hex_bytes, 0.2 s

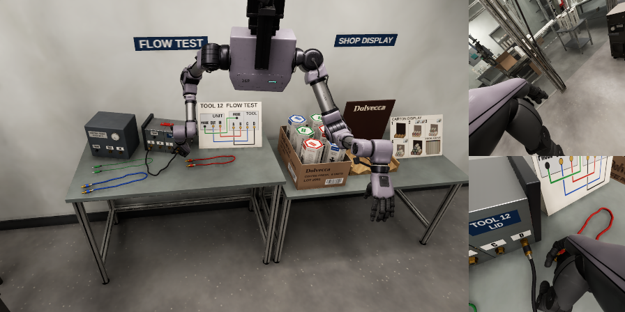R -314 1116 1550, -56 83 5, 71 45 54, 13, tips 16 26 108, 23 66 109, 5 43 74, -11 40 66, -27 37 59. L 543 842 857, 0 100 0, 3 0 100, 96, tips 15 12 123, 26 -105 124, 5 -106 125, -16 -106 122, -40 -102 103. Base. Camera 1191, 2 59 81, 100 -3 0

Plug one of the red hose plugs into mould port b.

79297B7AB869713562DCA800800800800800800800800800800800800800800800800800800800800800000800800800800800800800800800800800800800800800800800800
